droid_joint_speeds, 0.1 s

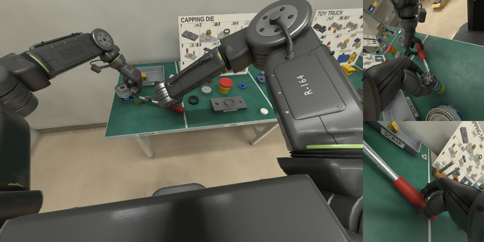R joints 109 8 -128 104 64 -70 125, 514 -20 30, 0 0 -100, 94 -35 0, 23, tips 13 21 104, 21 56 105, 5 57 105, -9 36 47, -18 35 42. L joints 96 31 -103 64 126 -76 -80, 580 148 98, 6 14 -99, 29 94 15, 17, tips 13 -18 105, 12 -60 106, 6 -36 62, -8 -34 55, -18 -33 50. Torso joints 585. Base. Camera 123 -8 493, 54 -7 -84, -13 -99 0

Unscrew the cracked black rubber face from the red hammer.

[-0.04, -0.01, -0.02, -0.04, -0.03, 0.02, 0.01, 0.90, 0.000, 0.000, 0.000, 0.000, 0.000, 0.000, 0.000, 0.000, 0.000, 0.000, 0.000, 0.000, 0.000, 0.000, 0.000, 0.22, 0.45, -0.31, 0.94, -0.44, 1.17, 1.52, 0.99, 0.000, -0.022, -0.011, 0.001, 0.014, -0.012, 0.000, 0.000, -0.010, 0.000, 0.000, 0.000, 0.000, 0.000, 0.000, 0.025, 0.000, 0.000, 0.00]
